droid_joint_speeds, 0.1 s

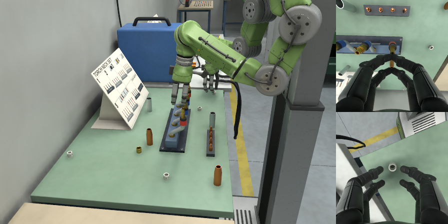R joints 60 -33 42 78 142 111 15, 203 -427 33, -7 3 -100, 34 94 1, 36, tips 18 -26 147, 18 26 146, -18 26 147, -18 -25 146. L joints -21 -39 44 112 122 141 55, 332 110 196, 14 0 -99, 0 100 0, 0, tips 18 4 146, 18 -7 146, -18 -6 147, -18 5 147. Torso joints 848. Base. Camera 230 1089 652, 13 -88 -45, -99 -13 -3

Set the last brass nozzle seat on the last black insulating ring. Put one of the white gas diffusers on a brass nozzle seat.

[0.01, 0.09, -0.10, -0.09, 0.07, -0.14, 0.07, 0.72, 0.000, 0.000, 0.000, 0.000, 0.000, 0.000, 0.000, 0.000, 0.000, 0.000, 0.000, 0.000, 0.00, 0.00, 0.00, 0.00, 0.00, 0.00, 0.00, 1.00, 0.000, 0.000, 0.000, 0.000, 0.000, 0.000, 0.000, 0.000, 0.000, 0.000, 0.000, 0.000, 0.000, 0.000, 0.000, 0.00]
